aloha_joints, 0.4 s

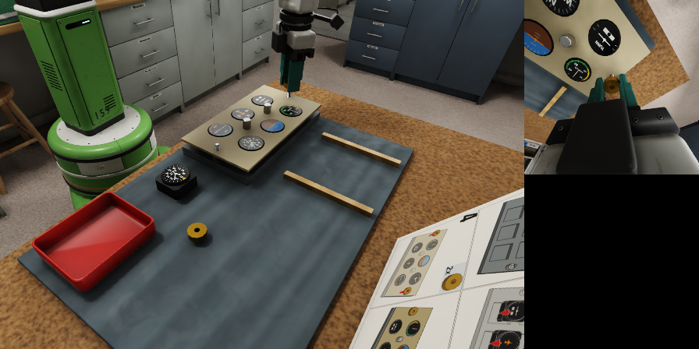R joints 58 78 -110 126 69 -82 -161, 749 -17 83, 0 -1 -100, -79 62 -1, 28. Torso joints 475. Camera 1037 -670 421, -35 66 -66, 87 50 4
[1.017, 1.369, -1.913, 2.194, 1.202, -1.429, -2.807, 0.30, 0.475]

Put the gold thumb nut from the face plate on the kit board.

[1.071, 1.380, -1.870, 2.202, 1.238, -1.449, -2.712, 0.19, 0.475]
